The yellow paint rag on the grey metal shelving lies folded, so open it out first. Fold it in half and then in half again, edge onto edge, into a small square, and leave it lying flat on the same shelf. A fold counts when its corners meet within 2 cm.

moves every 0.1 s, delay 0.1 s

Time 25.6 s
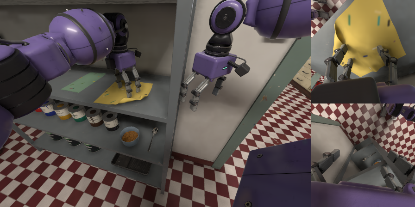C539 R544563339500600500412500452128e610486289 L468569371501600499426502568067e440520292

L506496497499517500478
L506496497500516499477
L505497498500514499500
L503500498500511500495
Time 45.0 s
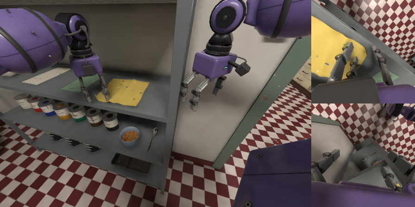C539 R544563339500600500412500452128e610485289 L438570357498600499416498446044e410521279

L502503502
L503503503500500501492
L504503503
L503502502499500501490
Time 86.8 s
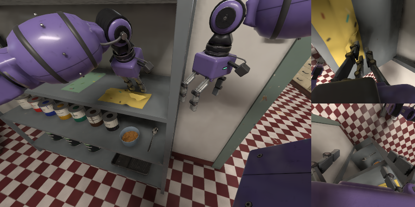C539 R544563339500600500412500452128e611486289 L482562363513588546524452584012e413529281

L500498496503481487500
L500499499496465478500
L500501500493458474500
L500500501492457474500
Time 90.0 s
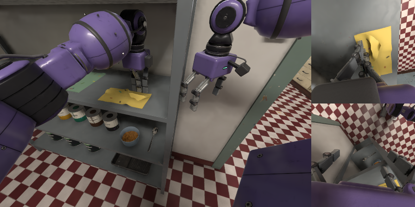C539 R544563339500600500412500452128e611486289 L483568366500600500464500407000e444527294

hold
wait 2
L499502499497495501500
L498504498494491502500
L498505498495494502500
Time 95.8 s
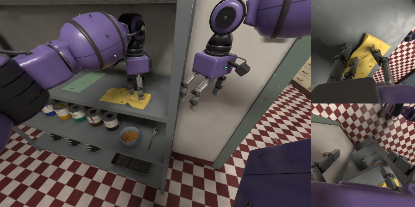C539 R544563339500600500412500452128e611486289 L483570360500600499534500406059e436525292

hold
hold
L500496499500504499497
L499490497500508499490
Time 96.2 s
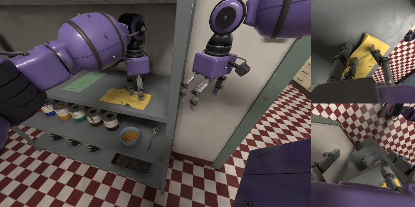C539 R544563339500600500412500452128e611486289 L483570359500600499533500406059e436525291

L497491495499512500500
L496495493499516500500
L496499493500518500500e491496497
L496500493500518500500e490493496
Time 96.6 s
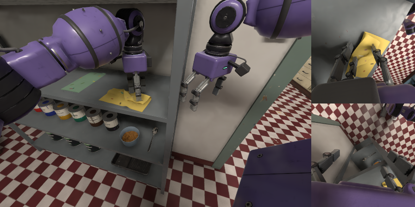C539 R544563339500600500412500452128e611486289 L482567357500600499513499401052e433523290

L497500494500514500500e492495497
L498501496500510500500e495497498
L498504498500506500500e498500500
L499506499500502500497e498505500
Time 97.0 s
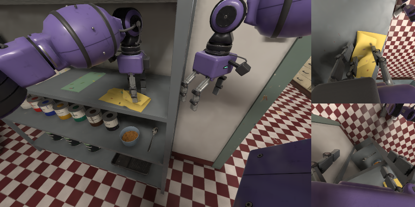C539 R544563339500600500412500452128e611486289 L481567355500600499493499400052e430521289

L500508499499500500500e500506501
L500506500
L500503501
hold
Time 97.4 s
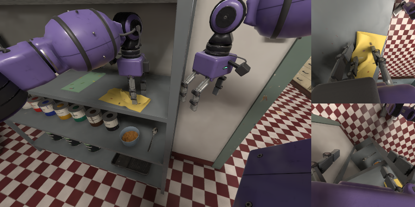C539 R544563339500600500412500452128e611486289 L480569354500600498492498400050e430523289

hold
hold
hold
L509503499
L517503498
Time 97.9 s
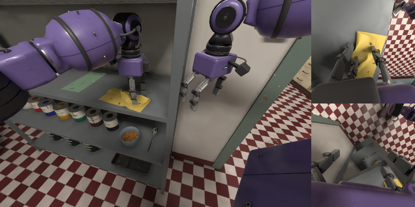C539 R544563339500600500412500452128e611486289 L481569354500600498492498400050e431523290

L521503497
L520502498
L513499498501500499500
L505495499503500499500
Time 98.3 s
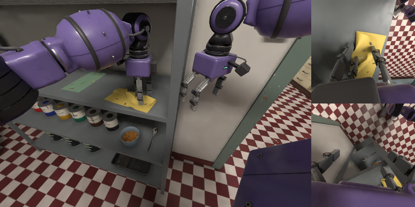C539 R544563339500600500412500452128e610486289 L489569353500600498492498400049e435522291

L500493499508500498500
L499493498512500497500
L498494496515500496500
L499494496516500495500
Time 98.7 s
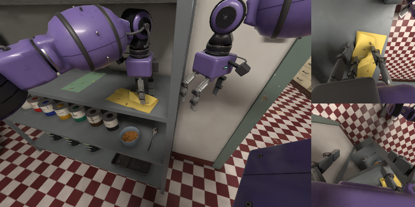C539 R544563339500600500412500452128e611486289 L489567352503599512492512401049e425522287

L499493496517500494500
L497493497516501495497
L486494501513504498500
L476496506509508501500
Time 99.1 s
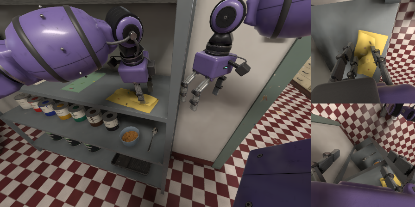C539 R544563339500600500412500452128e611486289 L488564351510593536492537407049e412524281

L467497510506511503500
L463497512504513505500
L461498512503513505500
L463498512504512505500
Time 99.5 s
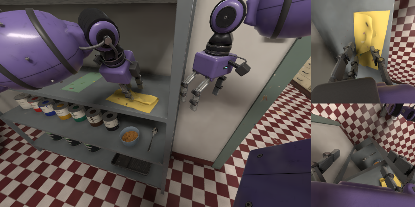C539 R544563339500600500412500452128e611486289 L473562355512590543475544414046e403526274

L467498511504511505500
L475498508503508504497
L487499504502504502500
hold
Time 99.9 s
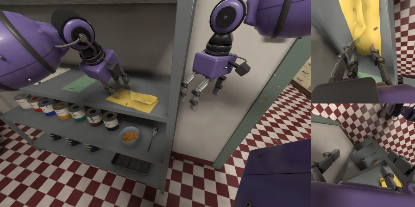C539 R544563339500600500412500452128e611486289 L460561359513588545460546421046e398526269

L500500500
hold
hold
hold
L501503502494500501500
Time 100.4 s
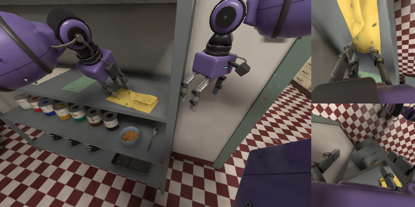C539 R544563339500600500412500452128e611486289 L460561359513588546459547421043e398526269

L502505504489500503500
L502506506486500504497
L502507506485500504496
L501507505485500504500
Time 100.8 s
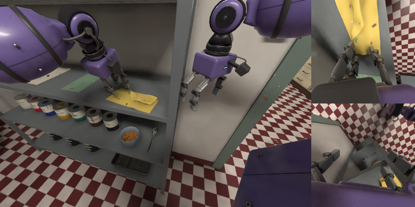C539 R544563339500600500412500452128e610486289 L460564361509595530458531415043e408524277

L501507504486500504500
L502506504488500504500
L502506504489500504500
L501507503493500503500
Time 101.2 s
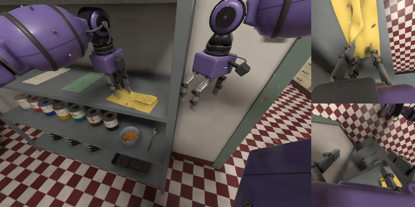C539 R544563339500600500412500452128e611486289 L461566363504599510456510411039e421521285

L500508501
L499506500
L499505500500500500507
hold
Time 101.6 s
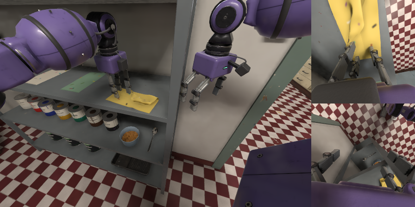C539 R544563339500600500412500452128e611486289 L461569364502600505456506410039e423522286

L500502500
hold
L500502500500500500511
L501502502
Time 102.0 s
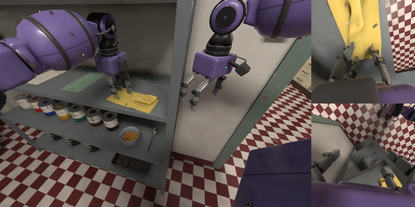C539 R544563339500600500412500452128e611486289 L461569364502600505456505410048e423522286

L502502504499500500514
L503503506498500501500
L503503506498500501515
L504503506499500501500
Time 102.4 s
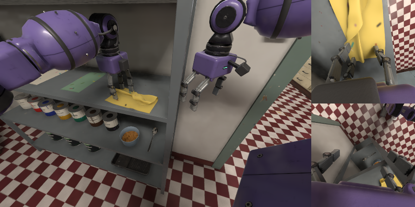C539 R544563339500600500412500452128e611486289 L462570366501600503456503410070e428522288

L503502507499500501516
L503502507
L503503506500500500516
L503503506
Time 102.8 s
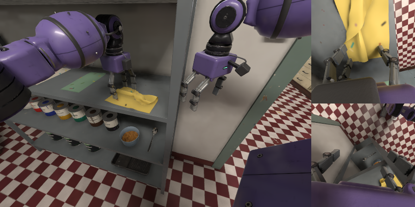C539 R544563339500600500412500452128e610486289 L463571368500600501456501410094e433522290

L503503507500500500516
L503503507
L504504506500500501514
L503504506
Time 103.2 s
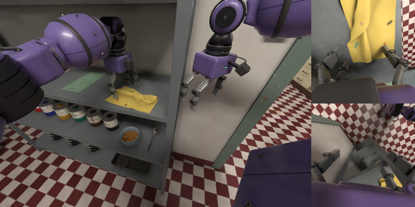C539 R544563339500600500412500452128e611486289 L465573371500600500456500410117e438523292

L503505506501500500505
L502505505
L502505504
L501503503
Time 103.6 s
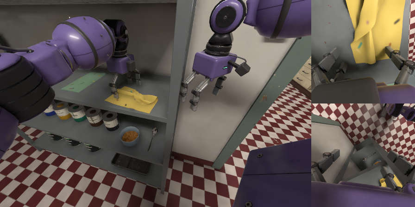C539 R544563339500600500412500452128e611486289 L466575374500600501456501410127e442523293

hold
hold
L500494500506500498496
L499487498511500497482
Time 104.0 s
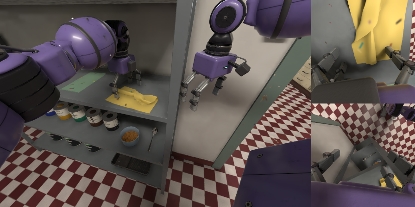C539 R544563339500600500412500452128e610486289 L466575374500600501456501410127e439523292

L498485491513503497500
L502487484512507497465
L503490481511510498500
L503491479510511499460
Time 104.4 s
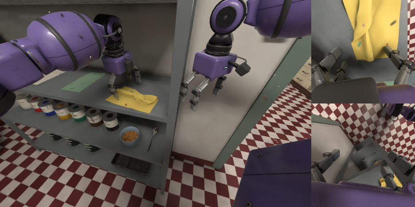C539 R544563339500600500412500452128e611486289 L467569369504598520450520416111e419523284

L503492478509511500472
L504492479508511500475
L504494480505511501500
L503497482502512502474
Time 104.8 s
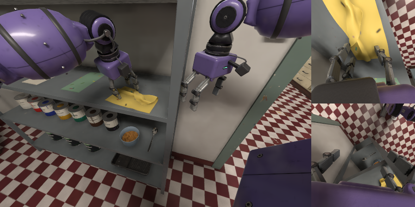C539 R544563339500600500412500452128e611486289 L468565360508594533437530429059e407523277

L503500485498514504500
L502502488494514505477
L503503489492513506500
L502504490492512506488
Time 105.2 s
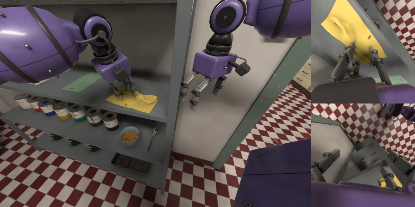C539 R544563339500600500412500452128e611486289 L469565354508596527422523442027e407522277

L502505494492509505500
L503506499490505503500
L504507503487502503500
L505508505486500503500
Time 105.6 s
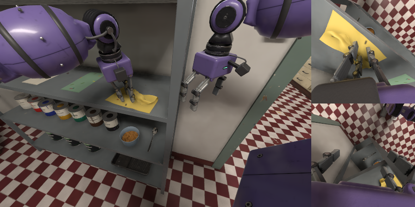C539 R544563339500600500412500452128e611486289 L470568352505599512414510449021e415522282

L503507503491500502500
L501505501497500501507
hold
L499502500501500500500
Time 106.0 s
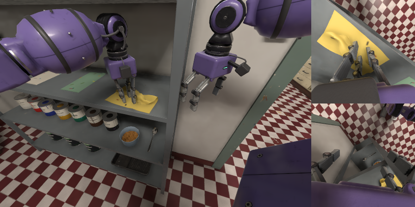C539 R544563339500600500412500452128e611486289 L471570353502600501414502449021e421522285

L500502500
hold
hold
L500502500500500500512
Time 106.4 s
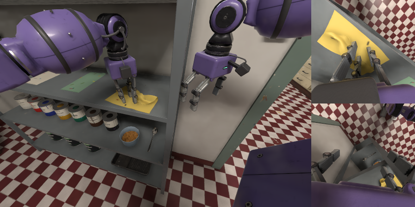C539 R544563339500600500412500452128e611486289 L471570353502600502414503449028e420522285

L502502501
L504502503500500500516
L505502504
L506502504500500501516
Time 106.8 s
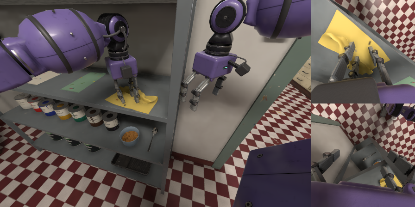C539 R544563339500600500412500452128e611486289 L472570353502600501414502449050e422522286

L506502504
L506502504500499500516
L506502504
L506502504500500500516
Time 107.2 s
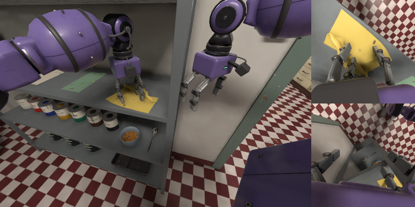C539 R544563339500600500412500452128e611486289 L475570355501600501414502448075e425521287

L506502504
L506503503500500500517
L506503503
L505503504500500500517
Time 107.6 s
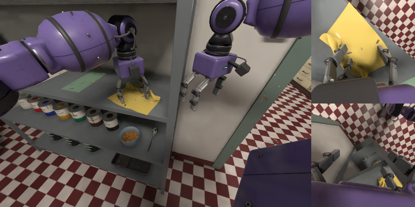C539 R544563339500600500412500452128e611486289 L478571356501600501414501448099e428522289

L505503504
L506504504500500500517
L506504503
L506505503500500501508
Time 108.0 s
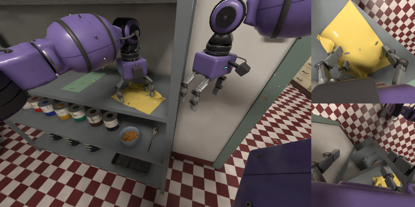C539 R544563339500600500412500452128e611486289 L480573358501600500414501448123e431523290

L506506504
L506506504
hold
hold
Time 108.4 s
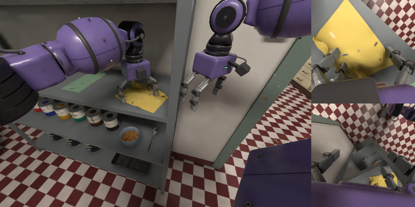C539 R544563339500600500412500452128e610486289 L483575360500600500414500448127e434523291

hold
L500496500505500496497
L500489499510500492490
L499485495512497489500
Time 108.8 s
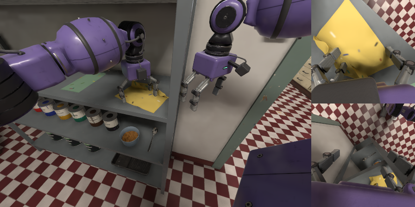C539 R544563339500600500412500452128e610486289 L483573359504600506415506448126e428523288

L500484492511494489500
L502485490510492489474e466501482
L503486489509491489460
L504489489507491490463
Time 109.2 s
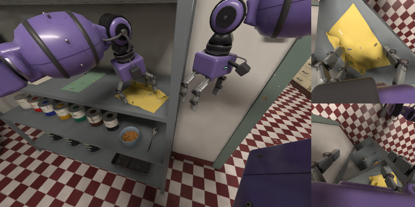C539 R544563339500600500412500452128e611486289 L483567356518595524423529443103e413524281

L506492490504491492460
L509496491499491496500
L511501492496492499474
L512503493495493500500
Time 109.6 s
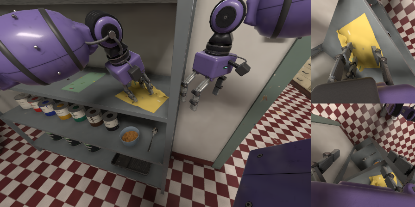C539 R544563339500600500412500452128e611486289 L486564352523592531434538435052e410524279

L512503493494493500477
L510502494495494500500
L508502496496495501500
L505501497
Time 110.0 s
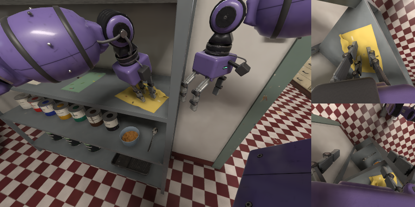C539 R544563339500600500412500452128e611486289 L491565349520595526441532426024e415523282

L502500499499499500500
hold
hold
L503502504495500504497
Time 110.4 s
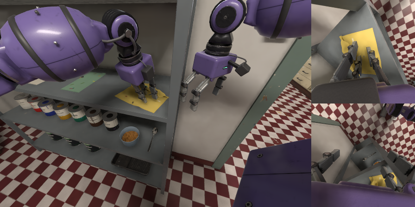C539 R544563339500600500412500452128e611486289 L492565348519595524443531424024e415523282

L506505508490500508495
L508506510487500510500
L507506509488500510500
L505506506492500508500
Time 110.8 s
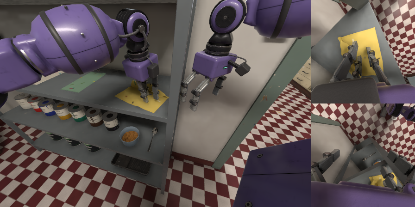C539 R544563339500600500412500452128e610486289 L494567352508599509440512421019e431520289

L502507502496500504500
L500507501
L500506501500500501506
L500503500
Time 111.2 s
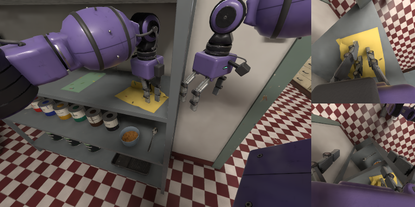C539 R544563339500600500412500452128e611486289 L495570353502600503439503420019e436520291

hold
hold
hold
hold
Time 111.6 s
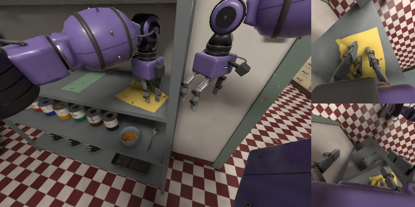C539 R544563339500600500412500452128e611486289 L495570353501600503439503420024e436520291

L500503501500500499511
L501503502
L502502503500500500514
L503502505
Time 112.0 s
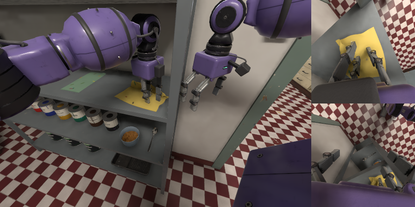C539 R544563339500600500412500452128e611486289 L496570353502600503439503420036e437520291

L504502505500500501514
L504502505
L505502506500500500514
L504502506
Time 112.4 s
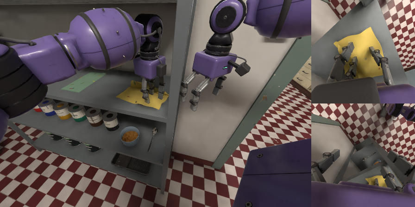C539 R544563339500600500412500452128e611486289 L497570355501600502439502421058e441520292

L504502505500500500513
L504502505
L504502505500500500514
L504503505
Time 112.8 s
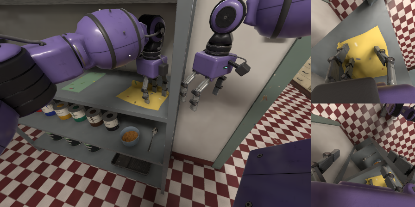C539 R544563339500600500412500452128e611486289 L499571358501600502439502420081e444520293

L504503505501500500515
L504503506
L504503506500500500514
L504503505
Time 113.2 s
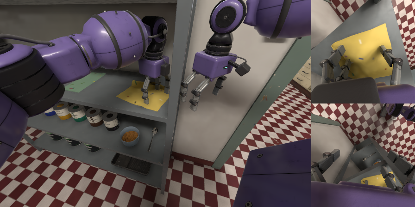C539 R544563339500600500412500452128e611486289 L501572360501600502439502420104e448520294

L504504505501500500515
L503504505
L503505505500500500507
L504506505
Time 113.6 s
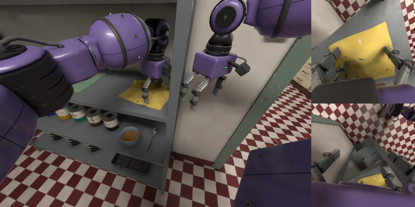C539 R544563339500600500412500452128e611486289 L502574362501600502439502420125e451521294

L504506505
L503504503501500499500
L501503502
hold
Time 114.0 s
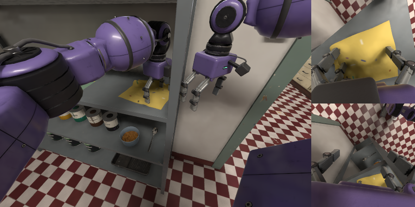C539 R544563339500600500412500452128e611486289 L503575364501600501439502420128e454522295

hold
hold
L500503501500500500500
L500503501499501501500
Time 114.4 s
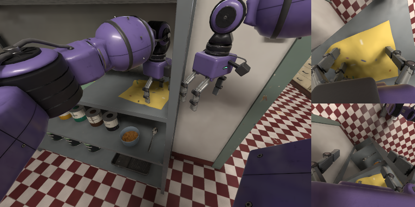C539 R544563339500600500412500452128e611486289 L503575364501600501439501420127e455522295

L498502499500505501500
L495502496500510500500
L491503494500515500500
L490503493500517500500
